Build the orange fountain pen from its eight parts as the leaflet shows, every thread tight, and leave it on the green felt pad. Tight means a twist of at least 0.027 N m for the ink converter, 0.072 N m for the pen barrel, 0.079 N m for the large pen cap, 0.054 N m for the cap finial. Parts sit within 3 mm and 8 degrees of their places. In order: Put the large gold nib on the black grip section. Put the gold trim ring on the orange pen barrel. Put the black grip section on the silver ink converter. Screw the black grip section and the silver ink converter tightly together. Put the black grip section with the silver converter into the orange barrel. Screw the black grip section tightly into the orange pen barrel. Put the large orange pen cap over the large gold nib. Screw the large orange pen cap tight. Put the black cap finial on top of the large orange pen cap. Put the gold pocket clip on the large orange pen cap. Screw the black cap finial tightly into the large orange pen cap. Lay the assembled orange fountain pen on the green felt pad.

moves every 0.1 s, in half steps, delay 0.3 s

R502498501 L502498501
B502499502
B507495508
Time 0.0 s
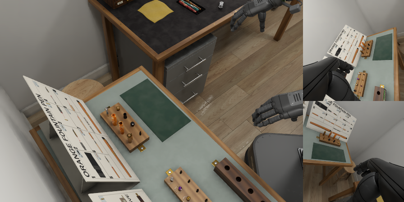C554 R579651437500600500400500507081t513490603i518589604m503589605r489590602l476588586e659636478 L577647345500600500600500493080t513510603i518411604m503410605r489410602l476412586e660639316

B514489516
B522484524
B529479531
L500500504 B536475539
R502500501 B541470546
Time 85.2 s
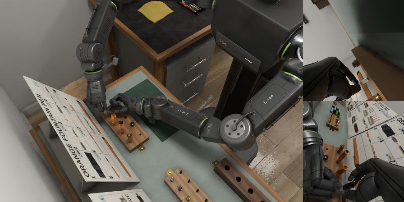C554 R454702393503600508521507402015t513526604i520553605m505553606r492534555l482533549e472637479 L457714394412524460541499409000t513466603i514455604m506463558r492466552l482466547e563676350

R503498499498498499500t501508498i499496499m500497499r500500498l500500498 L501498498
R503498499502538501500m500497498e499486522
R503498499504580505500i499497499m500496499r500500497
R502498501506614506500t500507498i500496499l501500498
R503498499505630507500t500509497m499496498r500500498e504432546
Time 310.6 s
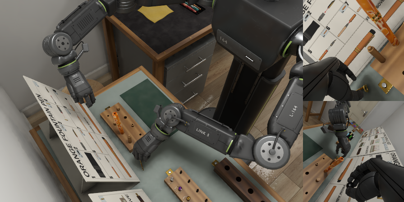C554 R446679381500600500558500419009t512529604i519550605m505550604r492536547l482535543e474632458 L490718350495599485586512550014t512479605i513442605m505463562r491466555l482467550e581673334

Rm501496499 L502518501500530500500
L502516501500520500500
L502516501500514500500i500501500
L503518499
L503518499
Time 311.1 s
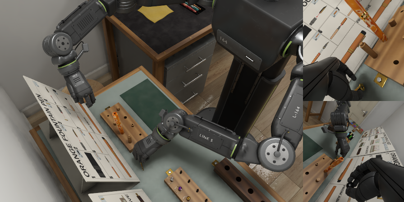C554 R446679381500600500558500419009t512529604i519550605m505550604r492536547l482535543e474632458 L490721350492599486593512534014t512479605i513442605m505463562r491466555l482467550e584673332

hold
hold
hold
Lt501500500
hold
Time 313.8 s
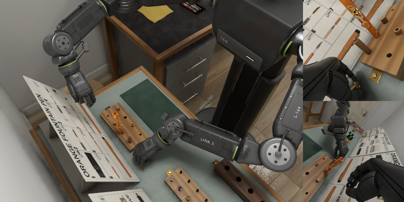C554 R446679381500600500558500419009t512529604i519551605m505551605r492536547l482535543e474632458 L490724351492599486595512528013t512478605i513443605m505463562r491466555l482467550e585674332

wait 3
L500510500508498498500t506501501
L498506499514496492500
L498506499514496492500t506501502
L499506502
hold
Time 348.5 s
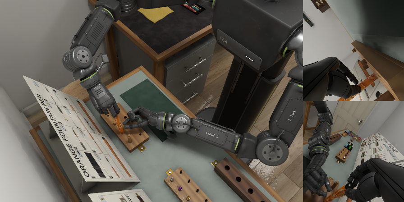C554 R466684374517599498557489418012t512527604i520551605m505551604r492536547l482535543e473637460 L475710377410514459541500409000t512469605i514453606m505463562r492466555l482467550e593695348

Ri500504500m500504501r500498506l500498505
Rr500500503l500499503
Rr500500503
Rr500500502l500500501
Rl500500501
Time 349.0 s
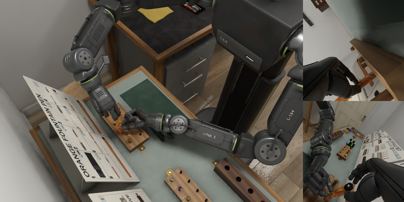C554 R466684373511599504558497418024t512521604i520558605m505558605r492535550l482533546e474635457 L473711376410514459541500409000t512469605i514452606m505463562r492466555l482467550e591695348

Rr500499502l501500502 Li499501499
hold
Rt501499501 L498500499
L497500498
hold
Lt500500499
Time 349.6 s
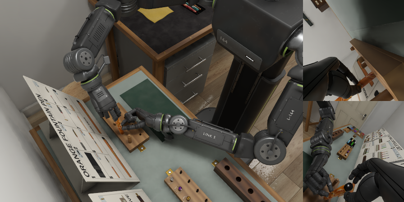C554 R466684373511599505558498418025t512521604i520558605m505558605r492534555l482533549e474634456 L473711376410515459541500409000t512469605i513453605m505463562r492466555l482467550e591695348

hold
Li500501500
Lt501498499
Lt501492498i501506498m500500499r500500499l500500499
Lm500500498r500500498l501500498
Lm500500497
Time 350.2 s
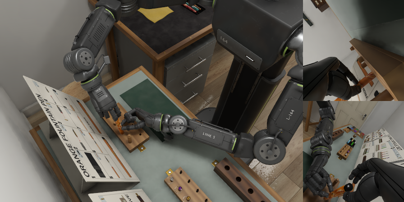C554 R466684373511599505558498418026t513520605i520558605m505558605r492534555l483533550e474634456 L472711376410514459541500409000t512469604i514453605m505463562r492466555l482467550e591695348

L498500496t500496499i501506498r500500498l501499498
R501498503498500499500 Lm500500498r500499498
R499498506497500498500t500505500i500497500m501497500 L496500495
Rt500507500i500495500m501495500 Lt501495498i501505498m500500498l500500499
R500498504498502499500i500495500m500495500 Lr500500499
Rt500506500i500495500m500495500 Ll500500499
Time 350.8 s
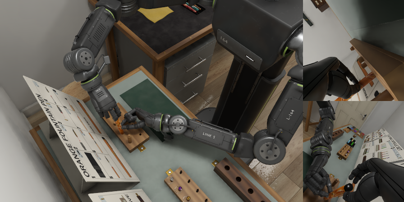C554 R466684373511599505558498418026t513520605i520558605m505558605r492534555l483533550e474634456 L472711376410514459541500409000t513466604i514453605m505463559r492466553l483467548e591695348

R500500500500504500500t500505500i500495500m500495500
R501500498500504500500t500504498i500499499m500499499
R500500500500512500500t501508497i500498499m500497498r500500499l500500499 L496500495
R500500500506546501500t501513495i499496498m499495497r500500497l500500498
R500500500511586504500e494452554
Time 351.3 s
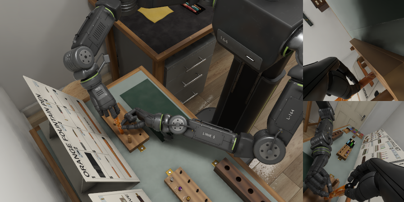C554 R466684374512599503557496418012t513527605i520552606m505552606r492534555l483533550e474635458 L472711376410514459541500409000t513466603i514453605m505463558r492466551l482466546e591694348

R503498499514620503500t501512496i499495498m500494498l500500498 Lm500500501
R503498499514634503500i499494498m500495498r500500498l500500498e511392534
R503498499512638502500r500500498 Lr500500501
R503498499512638502500r500500498l501501498e531388474
R503498499514640503500r500500498e523434460
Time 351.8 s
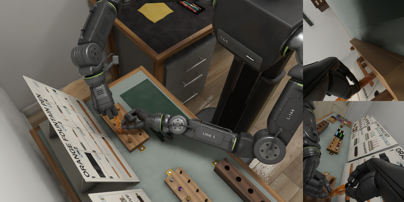C554 R466684374511599505524502403009t513529604i520551605m505551604r492534552l482533548e473629464 L472711376410514459541500409000t513466603i514453605m505463558r492466551l482466546e591694349

R500498500515638506500t501509497i499496499m500497499l500500499e518470448 L494500494
R498498499510608506500t500503499i500498499m500498499r499500500
Rt500499500i500501500m500499500r500500501l500499501
R499498497498494503500t501498500m500501500 L496500495
R501500498491430500500t501498500i500502500m500502500l500500501
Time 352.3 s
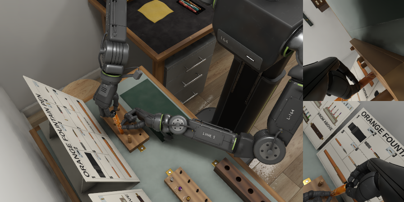C554 R466684374514599505438512423009t512530604i520551605m505551605r492534550l483534545e477612461 L472711376410514459541500409000t513465603i514453605m505463558r492466552l482466546e591694348

R500500500488386498500t501498500i500503500m500502500
R499500502484366496500t500494500i500505500m500505500r500500501
R496498502480360495500m500506500r500500502l500500501
R496498500478356494500t500501500i500500501m500499500r500500505l500500504
R496498500478352494500t500505501i500497501e493598473
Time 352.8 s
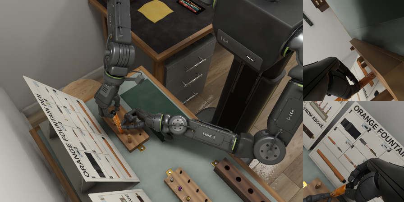C554 R466684374512599505439511421014t513526604i520553605m505554605r492534551l482533546e476615462 L472711376410514459541500409000t513465603i514453605m505463558r492466552l482466546e591694348

R498498499476352493500t500505500i500496500
R503498499479386493500t500505500i500494500m500496500
Rt500504500i500495500m500496500 L497500494
R504498500493472496500t499500500i500496500m500496500
R503498499498496499500t500504498i500499499m500500499r500500499
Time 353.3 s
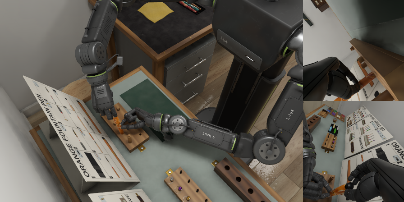C554 R465684374510599506530502405015t513526605i520554605m505554605r492534556l482533550e473633463 L472711376410515459541500409000t513465603i514453605m505463558r492466552l482466546e591695348

R500500500506536501500t501509497i499498499m500498499r500500498l500500498
R501500498511578501500t501515495i499496498m500497498r500500497e493462549
R501498498514614503500t501513496m500495498l501500498
R503498499514634503500i499494498r500500498l501501498
R503498499514640503500m500494498r500500498e513392517
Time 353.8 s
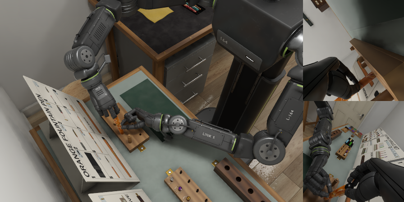C554 R466684374511599503553496415011t513528604i520550605m505551605r492534555l482533550e474637459 L472711376410514459541500409000t513465603i514453605m505463558r492466552l482466546e591695348

R504498498514642503500m500495498r500500498l500500498
R503498499514642503500r500500498l500500498
R500498500513642505500t501510497i499496499e528432438 L494500494
R498498499510614506500t501504499i500498499m500498499l500501500
Rt500499500i500500499m500499500r500500501l500500501e511488460 Ll500500501
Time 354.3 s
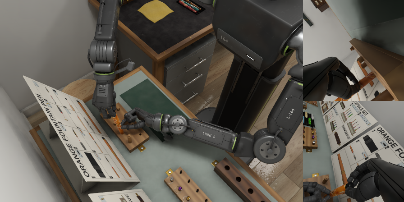C554 R466684374512599505472508404009t513529604i520550605m505551605r492534552l483534546e474621466 L472711376410514459541500409000t513465603i514453605m505463558r492466552l482466546e591694348

R498498499499502502500t500498500i500501500m500501500 L496500495
R500500500494436499500t501498500i500502500m500502500
R500500500488390498500t501498500i500503501m500502500
R499500502483368497500t500496500i500505500m500505500
R497498501481360496500t500494500i500506500m500505500r500500502l500500501 L494500494
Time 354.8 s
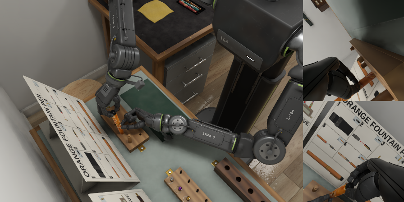C554 R466684374513599503420512441012t512527604i520551605m505552605r492534551l482534546e478612458 L472711376410514459541500409000t513465603i514453605m505463558r492466552l482466547e591694348

R497498501480356495500t500499500i500501500m500499500r499500504l500499504
R497498501478352494500t500505500i500496500m500496500 L497500494
R498498499477350492500t500505500i500496500e501586441
R501498498479382493500t500505500i500495500m500496500
Rt500504500i500496500m500496500
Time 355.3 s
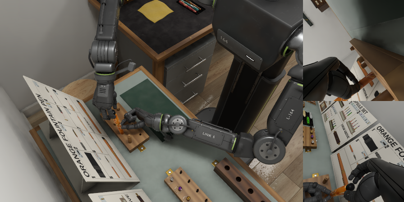C554 R466684374511599506489507401022t513522604i520557605m505557605r492533553l482534548e473625467 L472711376410515459541500409000t513465603i514453605m505463558r492466552l482466547e591694348

Rt500501500i499500500m500501500
R503498499497494498500t500506498i499499499m500499499r500500499l500500499
R502500501504532500500t501511496i499497498m500497498r500500497l500500498
R500500500511574501500t501512495i499495498m500495498l501500498
R500500500514612503500t501512496i499494498m500494498l501501498e494438559
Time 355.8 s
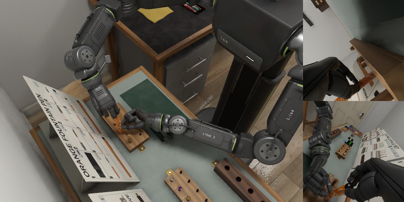C554 R466684374511599503555496417012t513527605i520551605m505551605r491533555l482533550e474637459 L472711376410514459541500409000t513465603i514453605m505463558r492466552l482466547e591694348

R503498499514632503500r500500498l501501498
R504498500514640503500t501511497r500500498
R505498499512642502500r500500498l500500498
R504498498514642503500r500500498l500500498e528400459 L494500494
R501498498513642505500t501510497i500495499
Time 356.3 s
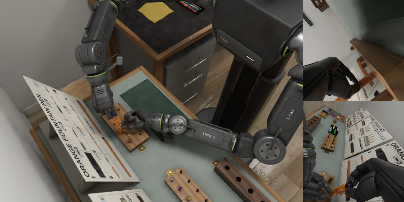C554 R465684374511599505511504401009t513529604i519551604m505551604r491534552l482534547e473630466 L472711376410514459541500409000t513465603i514453605m505463558r492466552l482466547e591694348

R501498498510616506500t501504498i500498499m500498499l501500500
R498498499508576507500t501499500i499500500m500499500r500500501l500500501 L496500495
R498500499501510503500t501498500i499501500m500501500
R500500500494442499500t501498500i500502500m500501500l500500501e488518530
R502500501489394496500t500498500i500503500m500502500
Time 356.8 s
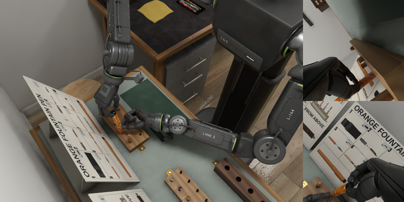C554 R466684374513599504428512432010t512529604i520551605m506552605r492533550l482534545e477612460 L472711376410514459541500409000t513465603i514453605m505463558r492466552l482466547e591694348

R499500502484368496500t500496500i500504500m500504500
R497498501481360496500t500494500i500505500m500506500r500500502l500500501
R496498500477356496500m500505500 L494500494
R496498500478352494500m500503500l500500501
R498498499476350493500r500500502l500500501 L497500494
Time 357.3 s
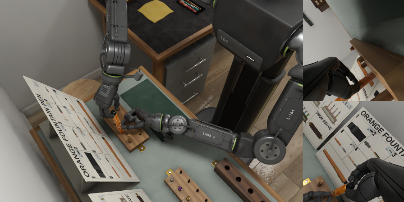C554 R466684374513599505451511413017t512525604i519554605m506555605r492533551l482534546e476616464 L472711376410514459541500409000t513465603i514453605m505463558r492466552l482466547e591694348

R501498498479376493500m500499500l500500501e507568435
R505498499483420493500i501501501r500500502l500500501
R505498499491460495500l500500501
R504500500 L496500495
Rl501499502
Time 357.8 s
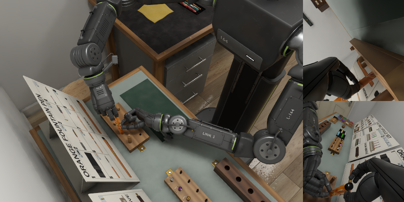C554 R465684374510599505543500410025t512521604i519558605m506559605r492533554l482534548e473635461 L472711376410515459541500409000t513465603i514453605m505463558r492466552l482466547e591694348

hold
Rt500499501i500498500
Rt500505501i500494500m500494501
R500500500500502500500t500510500m500490500
R500500500500504500500t500506500i500494500m500495500
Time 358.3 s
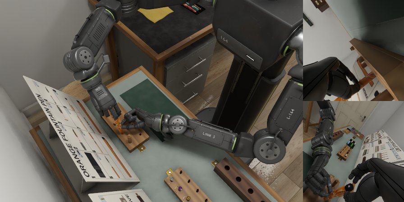C554 R466684374512599503558495419026t512521604i520559606m506558605r492533555l482533550e474636458 L472711376410514459541500409000t513465603i514453605m505463558r492466552l482466547e591694349

Rt500505500i499494500m500495500
R500500500502504501500t500504499i499497499m500498499
R500498500502504501500t501509497i499497498m499496498r500501498l500500498
R501500498504530500500t501513495i499496498m499494497r500500497
R501498498508572502500l501500498
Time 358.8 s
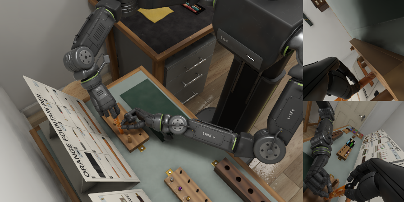C554 R466684374512599503557495418013t513526605i520551606m506551606r492533555l482533550e474636458 L472711376410514459541500409000t513465603i514453605m505463558r492466552l482466547e591694349

R501498498512610502500t501512496i499494498m500493497r500500498l501500498e494440559
R502498501514630503500r500500498
R502498501514638503500r500500498l500500498
R504498500514642503500t500512496r500500498l500500498
R503498499514642503500e524410465
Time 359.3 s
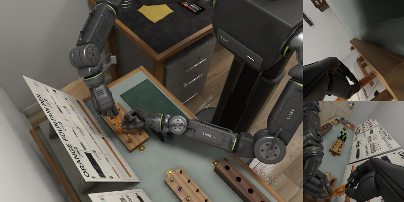C554 R466684374511599504531501405009t513528604i520550605m505550605r492533552l483533548e473633463 L472711376410514459541500409000t513465603i514453605m505463558r492466552l482466547e591694349

R503498499513644505500i499495499m500494498r500500498
R500498500510620506500t501505499i500498500m500497499r500500499 L494500494
R501498498508582507500t501500500i500500499m500499500r500500501l500500501
R501498498501516503500t501498500i500501499m500500499 L496500495
R501500498496448500500t501498500i500502500m500501500
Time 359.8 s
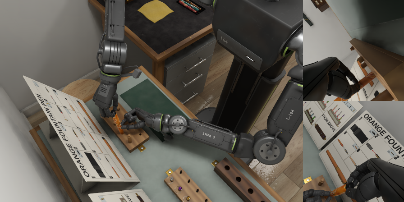C554 R466684374513599505442511419009t512529604i520549605m505551605r492533550l482533545e476614463 L472711376410514459541500409000t513465603i514453605m505463558r492466552l482466547e591695348

R499500502489398496500t501498500i500502500m500502499
R499500502484372496500t500497500i500503500m500503500
R497498501481360496500t500495500i500506500m500507499r500500502l500500501
R496498500480356495500t500495500m500507500l500500502
R496498500478352494500t500504500i500498501m500496500r500501505l500500504e488604484
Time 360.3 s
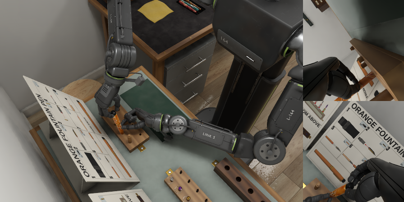C554 R466684374512599504435512425014t513526604i520552605m505553605r492533551l482533546e476614462 L472711376410514459541500409000t513465603i514453605m505463558r492466552l482466547e591694348

R498498499476350493500m500494501
R503498499479374493500t500505500m500490500
R505500499483418493500t500504500i500495500m500495500
R505500499491460495500t500502499i500499499m500499499
R503500499497488498500t500507498i499497499m500499499r500500498l500500498
